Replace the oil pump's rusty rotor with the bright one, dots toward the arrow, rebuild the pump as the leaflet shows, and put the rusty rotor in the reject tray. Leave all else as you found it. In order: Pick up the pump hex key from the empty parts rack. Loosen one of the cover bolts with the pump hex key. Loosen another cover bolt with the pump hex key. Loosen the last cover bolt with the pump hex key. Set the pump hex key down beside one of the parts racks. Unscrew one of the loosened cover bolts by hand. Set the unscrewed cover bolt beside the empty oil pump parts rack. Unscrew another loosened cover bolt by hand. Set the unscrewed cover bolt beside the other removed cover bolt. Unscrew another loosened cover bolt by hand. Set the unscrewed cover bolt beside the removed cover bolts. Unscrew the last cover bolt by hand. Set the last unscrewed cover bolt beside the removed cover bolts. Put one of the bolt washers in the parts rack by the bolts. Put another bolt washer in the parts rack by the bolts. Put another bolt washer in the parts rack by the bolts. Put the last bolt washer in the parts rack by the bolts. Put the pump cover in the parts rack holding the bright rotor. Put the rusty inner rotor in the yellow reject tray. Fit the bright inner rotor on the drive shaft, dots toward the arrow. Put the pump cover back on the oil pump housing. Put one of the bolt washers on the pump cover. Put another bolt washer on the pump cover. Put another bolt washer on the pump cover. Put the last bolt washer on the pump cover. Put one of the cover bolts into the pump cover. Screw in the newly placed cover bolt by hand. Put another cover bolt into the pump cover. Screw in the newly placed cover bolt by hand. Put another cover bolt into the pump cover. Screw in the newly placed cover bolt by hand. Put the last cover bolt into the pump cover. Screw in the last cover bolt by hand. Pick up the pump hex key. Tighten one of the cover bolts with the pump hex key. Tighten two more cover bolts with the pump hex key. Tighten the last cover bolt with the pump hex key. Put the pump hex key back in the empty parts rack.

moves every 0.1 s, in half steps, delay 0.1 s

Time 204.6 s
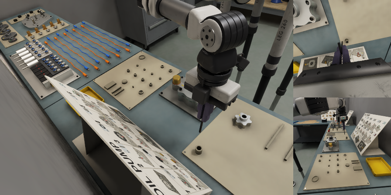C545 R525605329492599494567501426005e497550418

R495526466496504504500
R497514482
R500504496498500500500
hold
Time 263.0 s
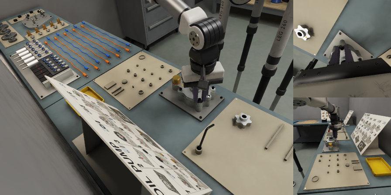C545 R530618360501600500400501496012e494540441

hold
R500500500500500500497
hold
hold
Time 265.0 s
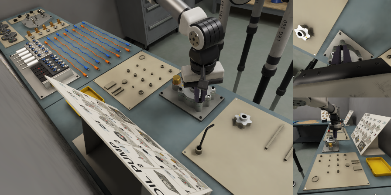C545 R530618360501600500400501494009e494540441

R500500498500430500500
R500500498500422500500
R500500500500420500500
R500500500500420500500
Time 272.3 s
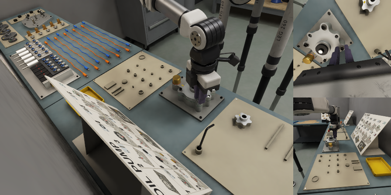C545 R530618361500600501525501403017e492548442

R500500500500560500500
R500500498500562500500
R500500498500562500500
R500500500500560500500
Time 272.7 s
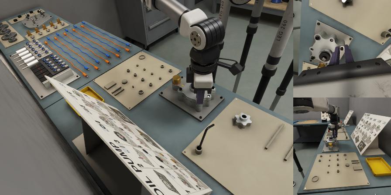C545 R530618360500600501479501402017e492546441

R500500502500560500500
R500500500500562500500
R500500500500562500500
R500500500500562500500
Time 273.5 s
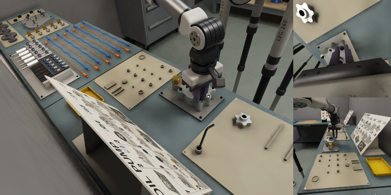C545 R530618360501600501409501458017e494541441

R500500500500560500500
R500498500500546500500
R500498500500522500500
R502500500500506500500
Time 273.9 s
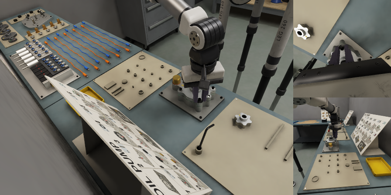C545 R530618360501600500400501495017e494538441

hold
R500500500
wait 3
R500500502500500500495
hold
R500500500
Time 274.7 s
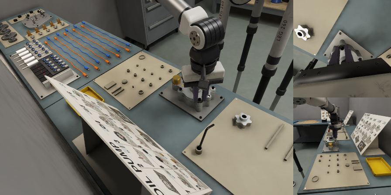C545 R530618361501600500400501496017e494538441

hold
R500500500500500500504
R500500500500500500504
R500500500500500500504
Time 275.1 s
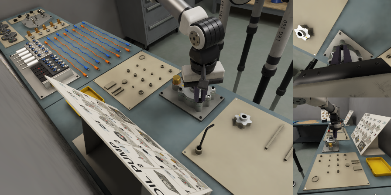C545 R530618360501600500400501496009e494538441

hold
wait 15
R500500500500482500500
R500500500500450500500
R500500500500428500500
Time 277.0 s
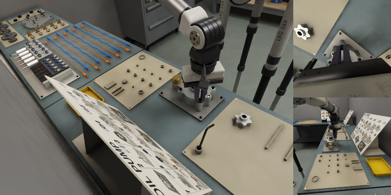C545 R530618360501600500400501491009e494539441

R500500500500422500500
R500500500500422500500
R500500500500422500500
R500500500500420500500
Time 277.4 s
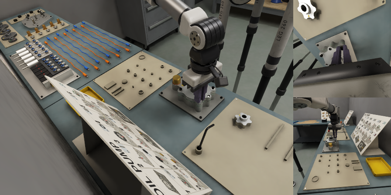C545 R530618360500600501421501439009e493542441

R500500500500420500500
R500500500500422500500
R500500500500422500500
R500500500500420500500
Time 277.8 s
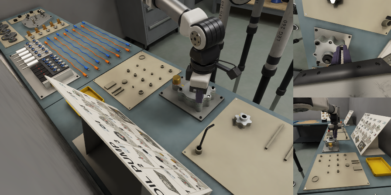C545 R530618360500600501469501405009e493545441

R500500500500420500500
R500500500500422500500
R500500500500422500500
R500500500500420500500
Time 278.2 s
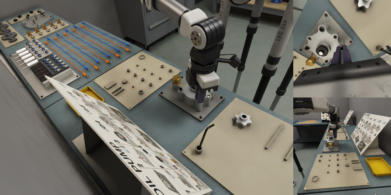C545 R530618360499600500528501404009e492548442

R500500500500420500500
R500500500500422500500
R500500500500422500500
R500500500502422500500
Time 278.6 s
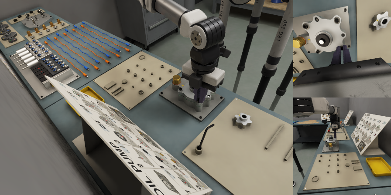C545 R530618360499600500577501437009e492550442

R500500500502420500500
R500500500500420500500
R500500500500440500500
R500500500500472500500
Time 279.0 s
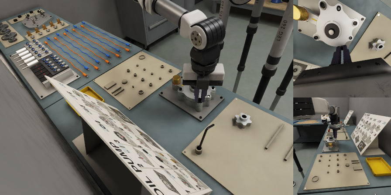C545 R530618361499600500600501491009e491552442

R500500500500492500500
hold
hold
hold
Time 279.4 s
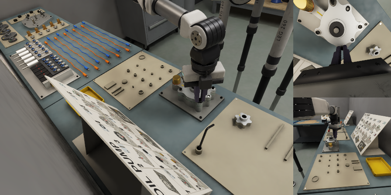C545 R530618361499600500600501504009e491553442

R500498500
hold
hold
R500500500
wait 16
R500500500500500500514
R500500500500500500508
hold
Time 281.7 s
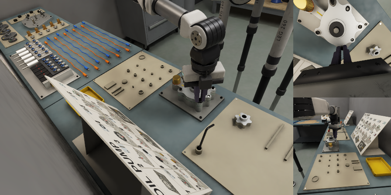C545 R530618361499600500600501504009e491553442

hold
hold
hold
hold
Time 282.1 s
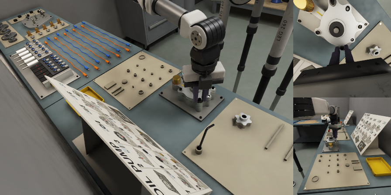C545 R530618361499600500600501504017e491553442

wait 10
R500500500500524500503
R500500500500552500500
R500500500500580500500
R500500498500598500500
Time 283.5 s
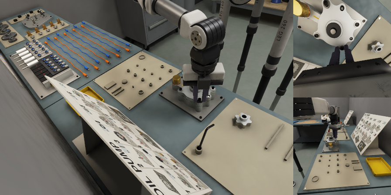C545 R530618360499600500599501485017e491552442

R500500500500606500503
R500500500500608500503
R500500500498608500503
R500500500498606500495
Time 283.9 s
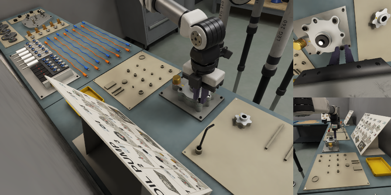C545 R530618360499600501561501420020e492549441

R500500502500606500500
R500500500500608500500
R500500500500608500500
R500500500500608500500
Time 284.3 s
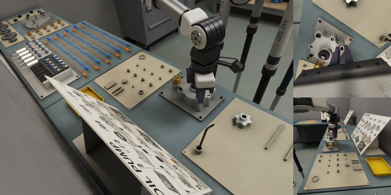C545 R530618360499600500484500401015e493545441

R500500500498608500500
R500500500498608500500
R500500500500608500500
R500500500500608500500
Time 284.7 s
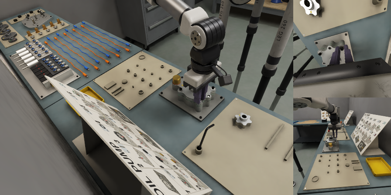C545 R530618360500600500417500444015e494541441

R500498500500606500500
R500498500500606500500e500502500
R500500500500608500500e494516502
R500502500500608500500
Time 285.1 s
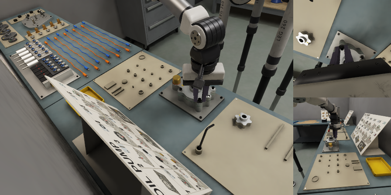C545 R530618360500600500402500521015e495538441

R500500500500608502500
R500500500500608502500e500500500
R500500500498608500500e494518504
R500500500498608500500
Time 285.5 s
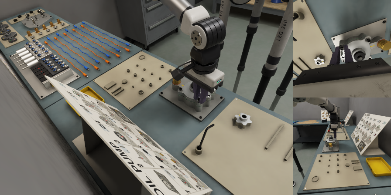C545 R530618360499600500448499586015e495537440

R500500502500608500500
R500500502500604500500e500498500
R500500500500586500500e494520502
R500500498500564500500
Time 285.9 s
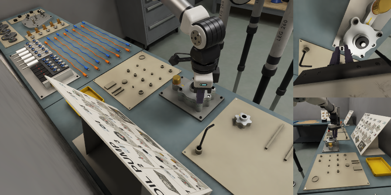C545 R530618361499600500526500597015e495537441

R500500500500536500500
hold
hold
R500500500500500500500
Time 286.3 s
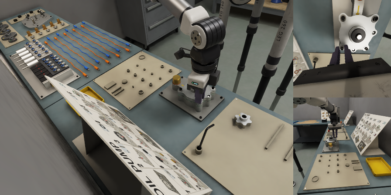C545 R530618361499600500554500584015e495538441

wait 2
R500500500500500500495
hold
R500500500500500500495
R500500500500500500497
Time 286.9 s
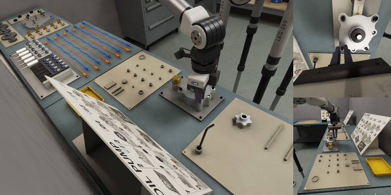C545 R530618361499600500554500584010e495538441

hold
hold
hold
R500500500500500500497
R500500500500496500500
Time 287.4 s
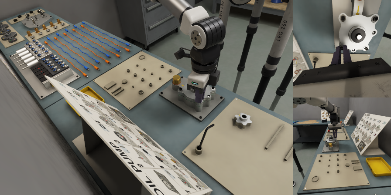C545 R530618361499600500554500584009e495538441

R500500500500474500500
R500500500500450500500
R500500500500422500500
R500500500500402500500
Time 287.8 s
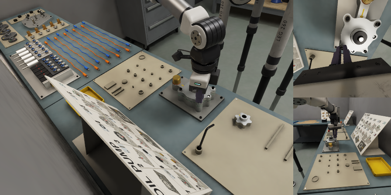C545 R530618361499600500537500593009e494539441

R500500500500394500500
R500500500502392500500
R500500498502392500500e494526500
R500500498500394500500
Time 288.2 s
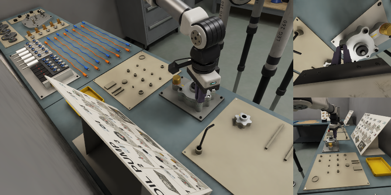C545 R530618361500600500462500592009e493543441

R500498498500394500500
R500498498500392500500
R500498498500392498500
R500498498500392498500
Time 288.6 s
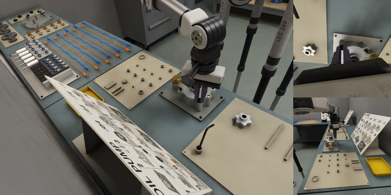C545 R530618360499600501407499536009e492548441

R500498498500392500500
R500498498498392500500
R500498498498392500500
R500498498500392500500
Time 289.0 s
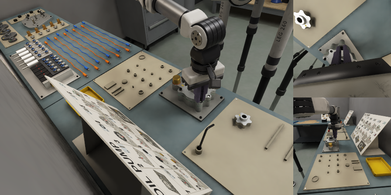C545 R530618360500600501410500457009e492551442

R500498498500392500500
R500498498500394500500
R500498498500394500500
R500498498500392500500
